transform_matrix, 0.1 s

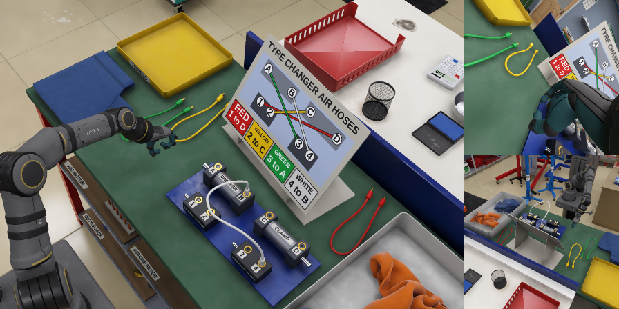R 520 220 93, 0 -15 -99, 100 -7 1, 10, tips 14 23 90, 15 56 91, 5 37 63. Base. Camera 36 -594 1315, 41 45 -80, 77 -64 4
matrix: 0.073 0.997 0.001 0.520 0.985 -0.072 -0.155 0.220 -0.154 0.013 -0.988 0.093; gripper: 0.010; thumb: 0.014 0.023 0.090; index: 0.015 0.056 0.091; middle: 0.005 0.037 0.063
base: 0.000 0.000 0.000

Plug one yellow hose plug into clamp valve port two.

matrix: 0.030 1.000 0.005 0.562 0.997 -0.030 -0.068 0.264 -0.067 0.007 -0.998 0.068; gripper: 0.011; index: 0.014 0.056 0.091
